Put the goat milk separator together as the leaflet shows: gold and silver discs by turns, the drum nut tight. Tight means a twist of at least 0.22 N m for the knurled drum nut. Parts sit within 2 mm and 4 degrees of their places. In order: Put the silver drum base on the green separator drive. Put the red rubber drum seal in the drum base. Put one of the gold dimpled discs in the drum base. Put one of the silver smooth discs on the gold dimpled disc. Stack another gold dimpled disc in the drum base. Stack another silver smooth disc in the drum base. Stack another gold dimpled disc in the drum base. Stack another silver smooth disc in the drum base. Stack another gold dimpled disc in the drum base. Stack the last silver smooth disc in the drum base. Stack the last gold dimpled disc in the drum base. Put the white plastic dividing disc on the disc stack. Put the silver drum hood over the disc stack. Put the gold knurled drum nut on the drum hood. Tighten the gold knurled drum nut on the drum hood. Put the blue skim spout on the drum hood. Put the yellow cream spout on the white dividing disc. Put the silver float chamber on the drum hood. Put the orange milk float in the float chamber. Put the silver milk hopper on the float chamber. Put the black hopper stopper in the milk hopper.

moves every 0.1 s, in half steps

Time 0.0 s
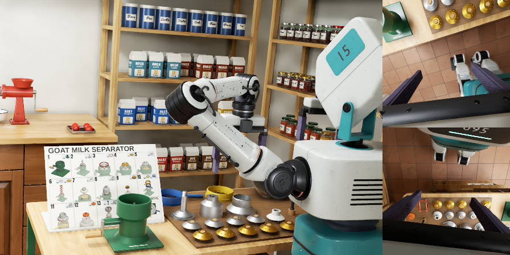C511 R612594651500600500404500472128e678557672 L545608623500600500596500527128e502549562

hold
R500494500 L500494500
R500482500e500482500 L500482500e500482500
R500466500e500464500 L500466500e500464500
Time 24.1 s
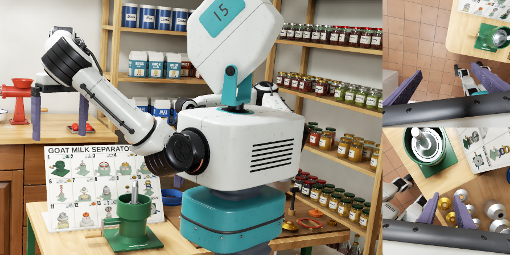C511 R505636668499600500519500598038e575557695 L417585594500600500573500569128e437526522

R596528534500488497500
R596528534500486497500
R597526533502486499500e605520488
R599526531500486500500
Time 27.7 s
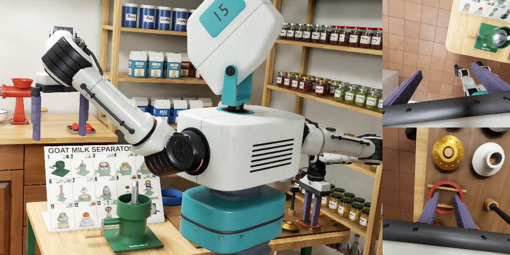C511 R631679713500600500459500591042e654588646 L417585594500600500573500569128e437526522

hold
hold
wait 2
R499488498
R492474496
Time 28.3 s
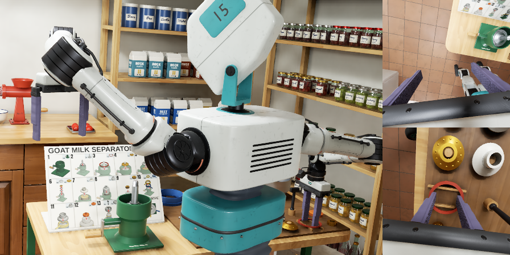C511 R631678713500600500459500591052e654588646 L417585594500600500573500569128e437526522

R471470490
R445472482e502498496
R422470475e500498503
R407466469e497498510
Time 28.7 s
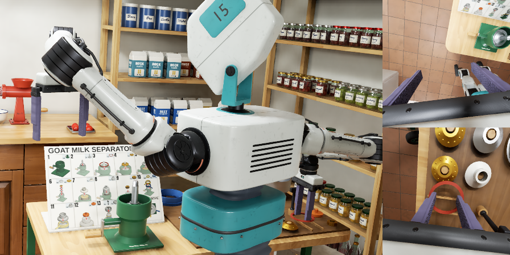C511 R620671710500600500459500591052e655587645 L417585594500600500573500569128e437526522

R401466466e493496521
R403466465e490496529
R402466463e486494537
R400466464e480492546
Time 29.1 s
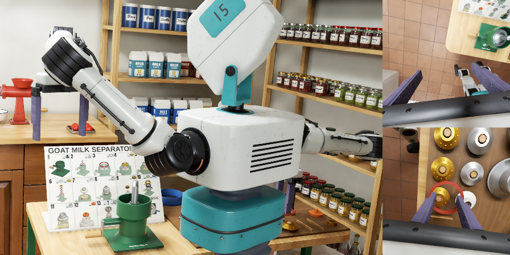C511 R598664701501600500459500591052e653586651 L417585594500600500573500569128e437526522

R401464466e473486557
R401466466e467480564
R401468461e458480569
R401466461
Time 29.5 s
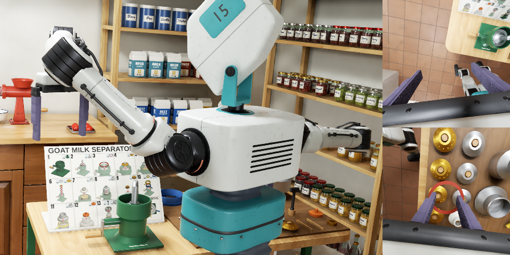C511 R576656693501600500459500591052e645582665 L417585594500600500573500569128e437526522

R400466464
R399468465
R399470465500500500500
R400470464
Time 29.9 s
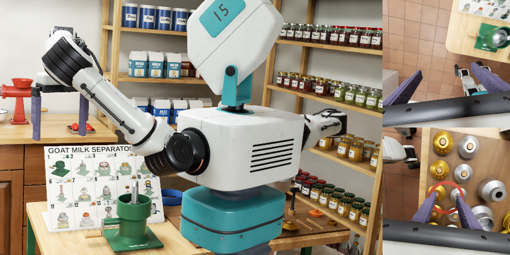C511 R554649685502600500459500591052e628574683 L417585594500600500573500569128e437526522

R400468464498500501500e395452558
R399466465
R397464467
R399466465
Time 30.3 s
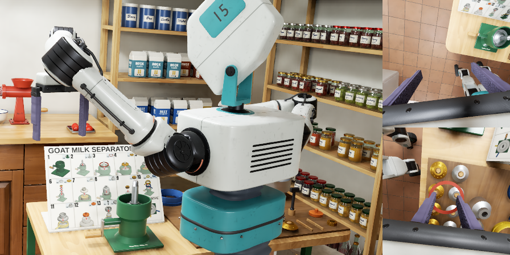C511 R532642678502600500459501591052e603564694 L417585594500600500573500569128e437526522

R401464466
R403464467e393462503
R401466466
R400468464
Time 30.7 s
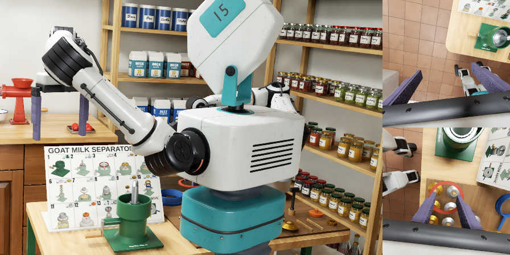C511 R510634670502600500459501591052e579556695 L417585594500600500573500569128e437526522

R400468464
R400466464
R400468464500500500500
R399470463
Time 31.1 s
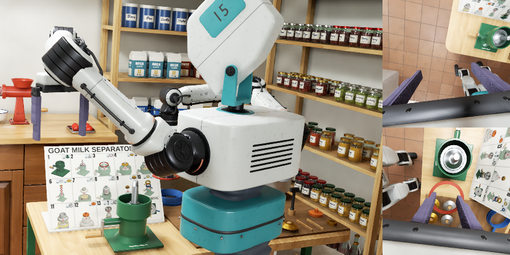C511 R488627662502600500459501591052e556552689 L417585594500600500573500569128e437526522

R403476465
R411484471
R433510479
R454540488e463514479
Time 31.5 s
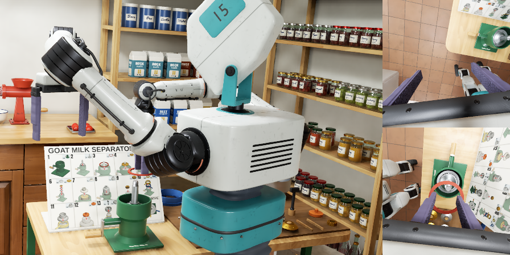C511 R469624655503600500459502591052e538553680 L417585594500600500573500569128e437526522

R476566496
R492576499
R498564501
R501540502
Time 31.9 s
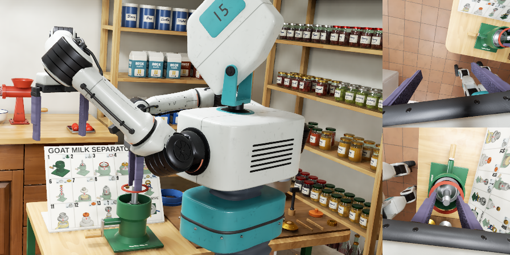C511 R466639654502600500459501591052e534559679 L417585594500600500573500569128e437526522

R503518500
hold
hold
hold
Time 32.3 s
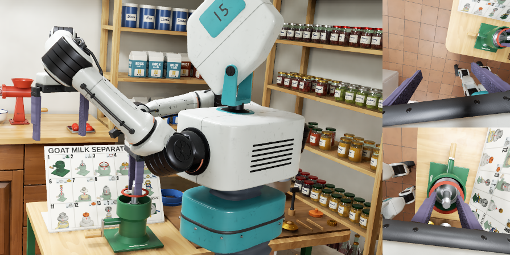C511 R466641654502600500459501591052e535560679 L417585594500600500573500569128e437526522

R498512501
R497526500
R497538500
R498542501
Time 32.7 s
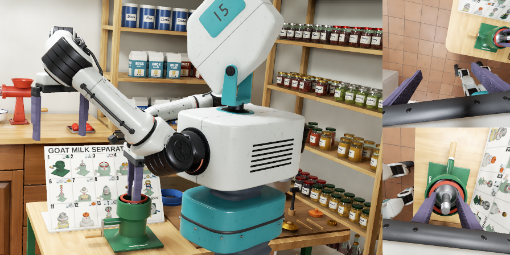C511 R466647654502600500459501591052e534563679 L417585594500600500573500569128e437526522

R500536500
R502524499
hold
R500502500
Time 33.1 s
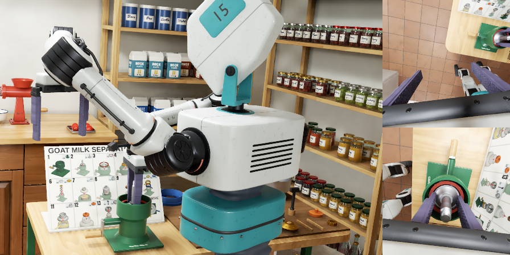C511 R466652654502600500459501591052e533566679 L417585594500600500573500569128e437526522

hold
hold
R500500500500500500494
hold
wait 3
